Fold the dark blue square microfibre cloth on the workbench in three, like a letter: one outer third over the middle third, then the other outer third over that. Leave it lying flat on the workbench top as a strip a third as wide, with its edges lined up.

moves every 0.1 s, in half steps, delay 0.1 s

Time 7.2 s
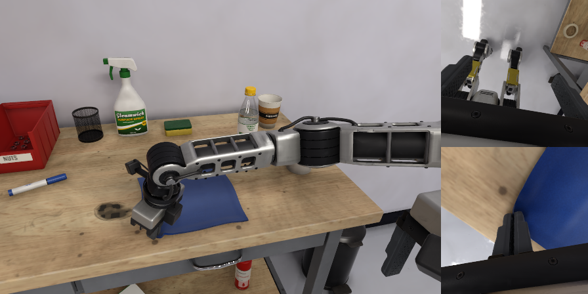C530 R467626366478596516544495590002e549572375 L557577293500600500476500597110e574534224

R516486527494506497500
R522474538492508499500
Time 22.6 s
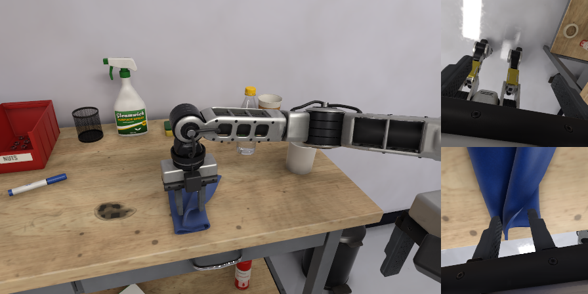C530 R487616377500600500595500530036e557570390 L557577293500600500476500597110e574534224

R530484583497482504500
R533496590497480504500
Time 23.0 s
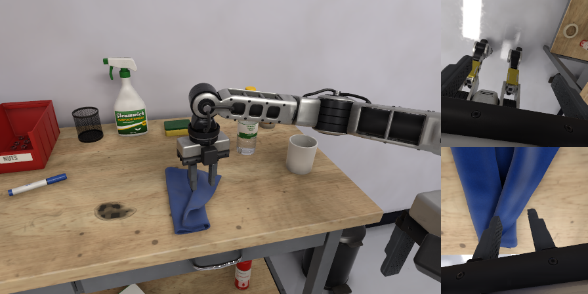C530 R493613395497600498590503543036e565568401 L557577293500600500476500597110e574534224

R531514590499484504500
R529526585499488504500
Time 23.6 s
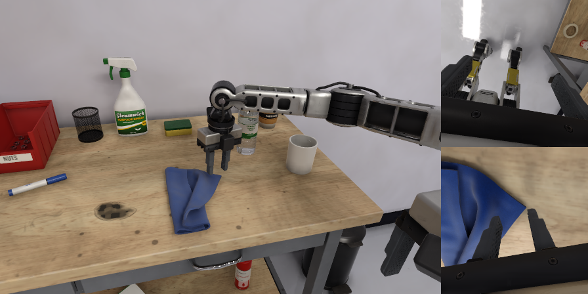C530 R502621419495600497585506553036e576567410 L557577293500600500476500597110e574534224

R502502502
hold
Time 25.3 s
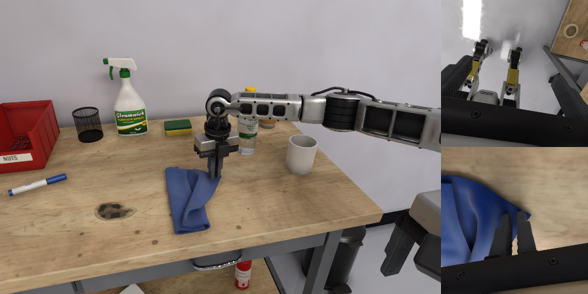C530 R499625419496600498590505544008e573569407 L557577293500600500476500597110e574534224

R498502500
R500504500
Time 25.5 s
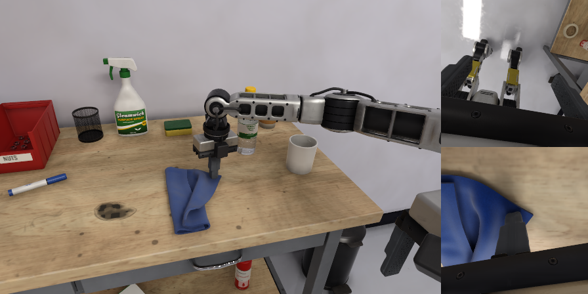C530 R499625419496600498590505544000e572569407 L557577293500600500476500597110e574534224

R500506500
R500506500
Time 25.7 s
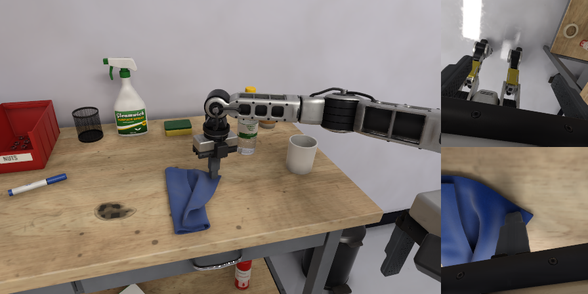C530 R499626419496600498590505544000e572569407 L557577293500600500476500597110e574534224

R500506500
hold
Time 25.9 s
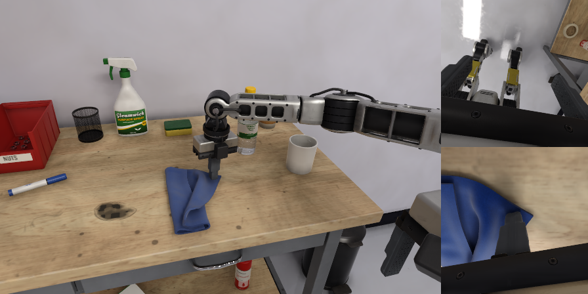C530 R499626419496600498590505544000e572569407 L557577293500600500476500597110e574534224

hold
R500496500500500500510
R502492502500500500536
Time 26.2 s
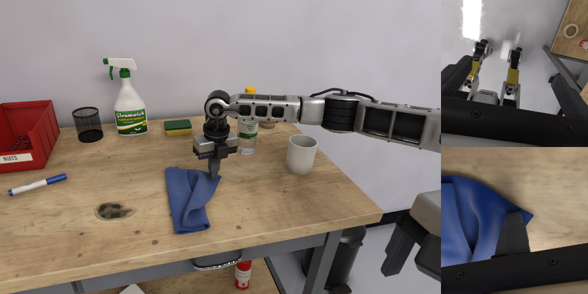C530 R499626419496600498590505544000e572569407 L557577293500600500476500597110e574534224

R508492503500500502500
R516494504499500504500
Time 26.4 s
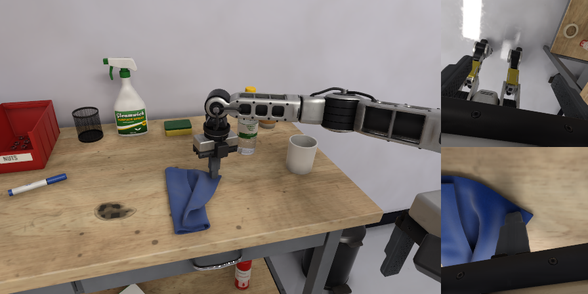C530 R499625419496600498590505544000e572569407 L557577293500600500476500597110e574534224

R519498507
R517500507
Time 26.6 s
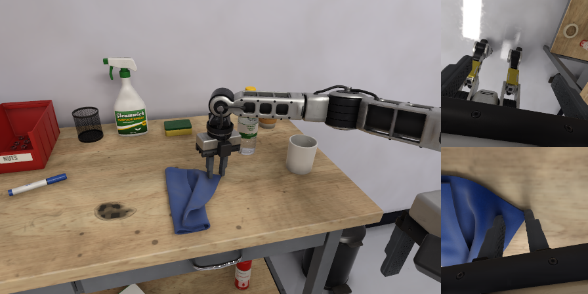C530 R501625419494600498590506544036e575568409 L557577293500600500476500597110e574534224

R512502504
hold
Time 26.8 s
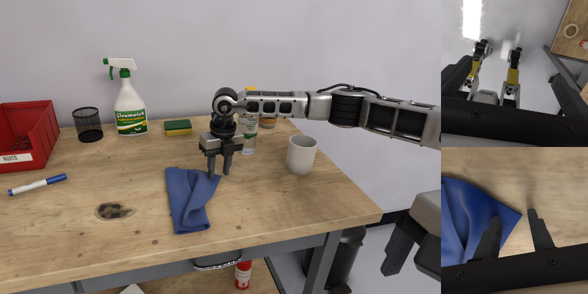C530 R503625420494600498590506544036e577567410 L557577293500600500476500597110e574534224

hold
hold
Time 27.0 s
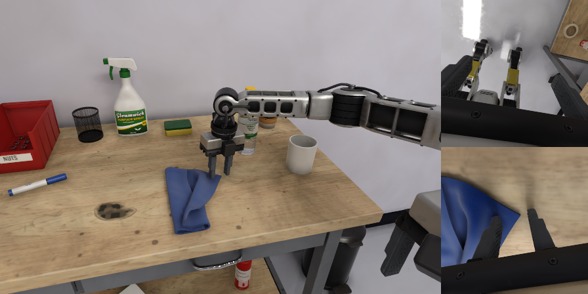C530 R503625420494600498590507544036e578567411 L557577293500600500476500597110e574534224

R500504500498500500500
R498512502
R498518502
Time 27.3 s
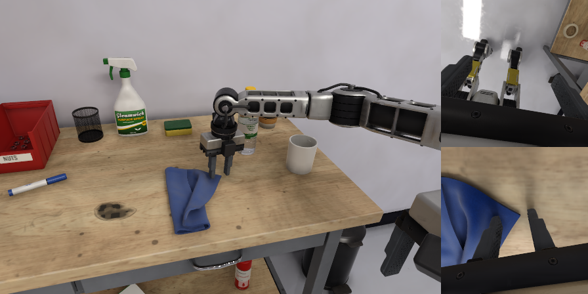C530 R503625420494600497590507544036e578567411 L557577293500600500476500597110e574534224

R498516500
R498510500
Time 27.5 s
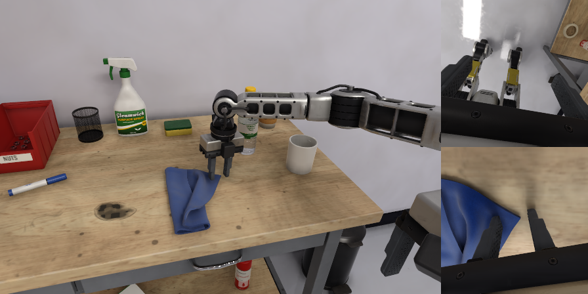C530 R503627420494600497590507544036e577568410 L557577293500600500476500597110e574534224

R496508499
R494508497
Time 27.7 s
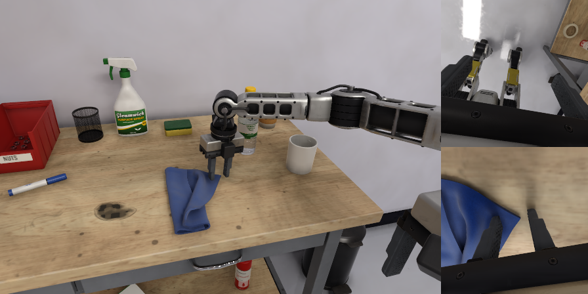C530 R503627420494600497590507544036e577568410 L557577293500600500476500597110e574534224

hold
R494508497500500502491
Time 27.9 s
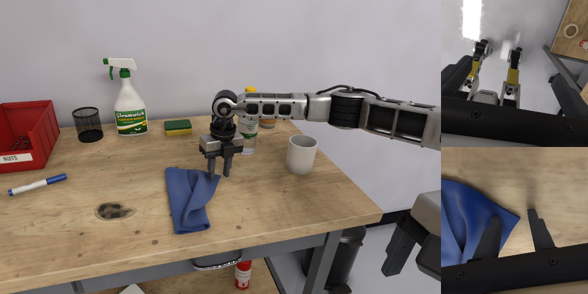C530 R503627420494600497590506544036e576568410 L557577293500600500476500597110e574534224

R491508495
R487508494498500500486
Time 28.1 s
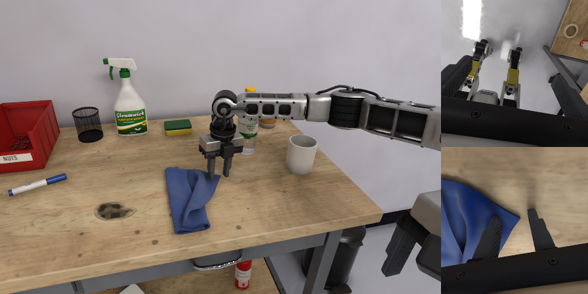C530 R502627420494600497590507543032e576568410 L557577293500600500476500597110e574534224

R487508494
R489508494500500500491
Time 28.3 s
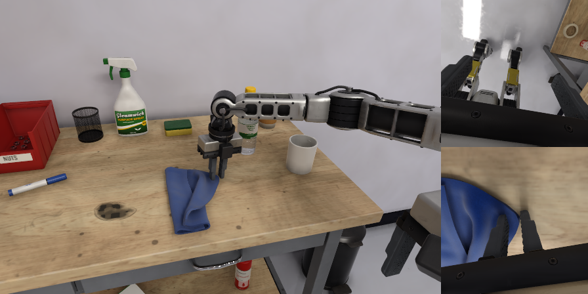C530 R501627420493600496590507543017e575569409 L557577293500600500476500597110e574534224

R489510494
R493510495500498498495
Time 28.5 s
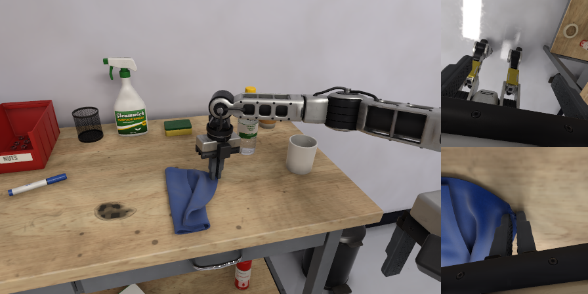C530 R500627419493600496590508543007e574569408 L557577293500600500476500597110e574534224

R494508497500498498500
hold
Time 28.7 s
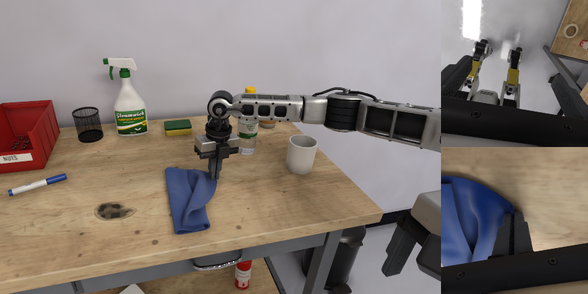C530 R499627419493600496590508543003e573569408 L557577293500600500476500597110e574534224

hold
R498510498500500500500
hold
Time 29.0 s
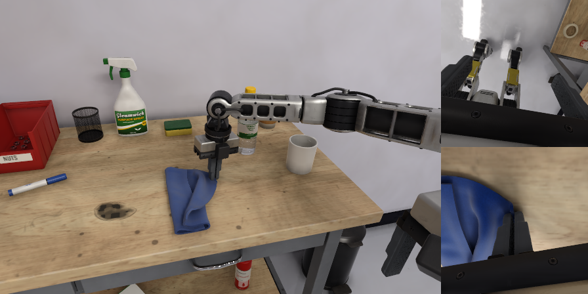C530 R499627419494600496590507544003e573569407 L557577293500600500476500597110e574534224

hold
hold
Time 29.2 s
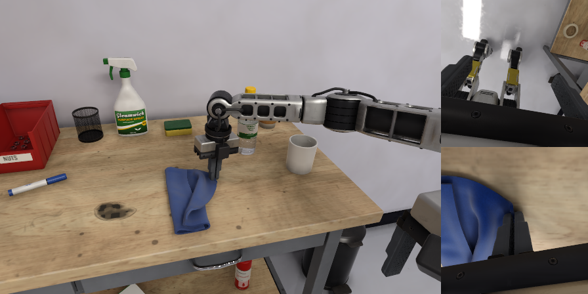C530 R499627419493600497590507543003e573569408 L557577293500600500476500597110e574534224

R488490496504514501500
R477476492506530501500
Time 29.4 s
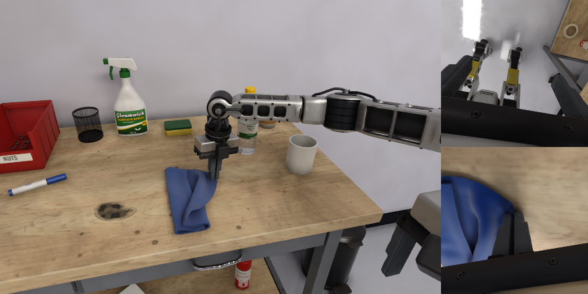C530 R499626419493600497590507542003e573569408 L557577293500600500476500597110e574534224

R463468488507546505500
R456464485507558509500
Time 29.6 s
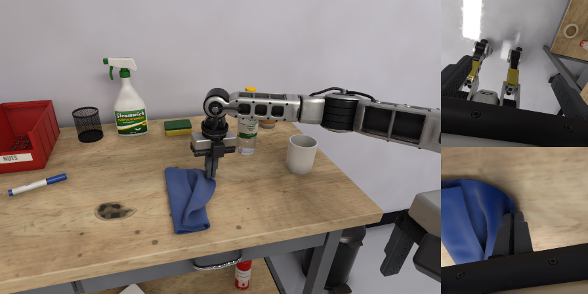C530 R496623418493600500595507530003e572569407 L557577293500600500476500597110e574534224

R446472486502566512500
R437482486500568516500
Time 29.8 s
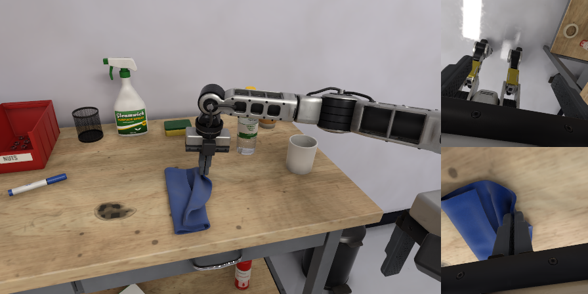C530 R491620416489599505599510508003e569568404 L557577293500600500476500597110e574534224

R432488492499566522500
R433492502500560528500
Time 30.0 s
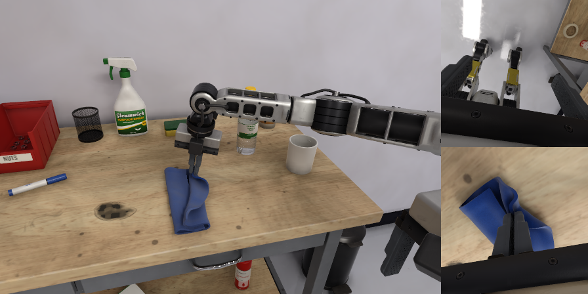C530 R484618414485599507597516483003e564568400 L557577293500600500476500597110e574534224

R444494510500546526500
R456496511501532520500
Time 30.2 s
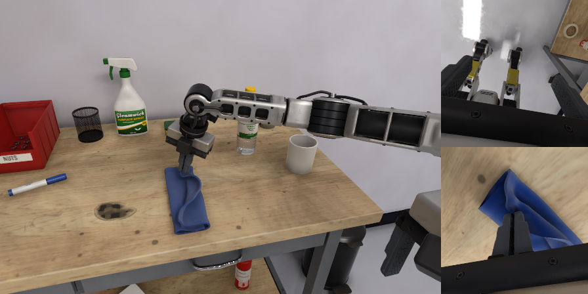C530 R477617415476597511589526463003e561568397 L557577293500600500476500597110e574534224

R476498509500518512500
R491500503
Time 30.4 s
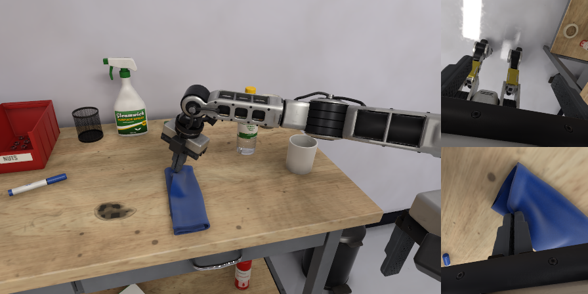C530 R473617416472595514583531455003e559568395 L557577293500600500476500597110e574534224

hold
hold
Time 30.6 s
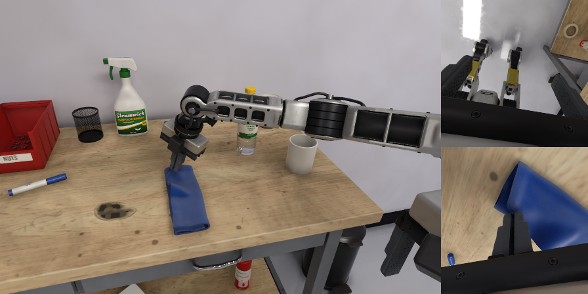C530 R472617416471595514583532454003e559568394 L557577293500600500476500597110e574534224

R489502508504502511500
R479504519509504520500
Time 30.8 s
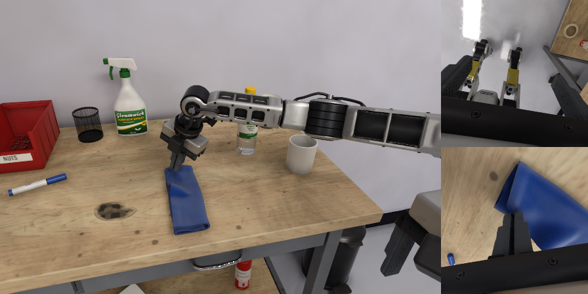C530 R472617416470594514582533454003e559568394 L557577293500600500476500597110e574534224

R481512517507504519500
R486516510504502515500
